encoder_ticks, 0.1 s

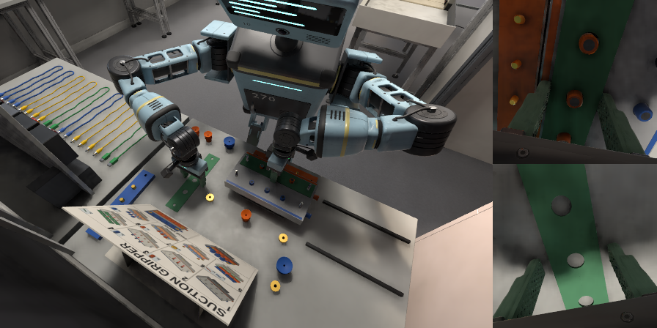R joints 124 45 -104 111 89 -79 77, 476 -205 12, 1 0 -100, -20 -98 0, 69. L joints 138 27 -105 119 -78 77 -14, 403 79 87, 0 0 -100, 98 -21 0, 51. Torso joints 383. Base. Camera 841 85 729, -56 -15 -82, -30 95 3
3455,2560,865,3312,3063,1148,2929,69,3617,2356,854,3399,1165,2925,1885,51,383,0,0,2048

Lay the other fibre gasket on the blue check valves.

3455,2560,865,3312,3062,1149,2929,42,3617,2356,852,3399,1163,2924,1886,42,383,0,0,2048
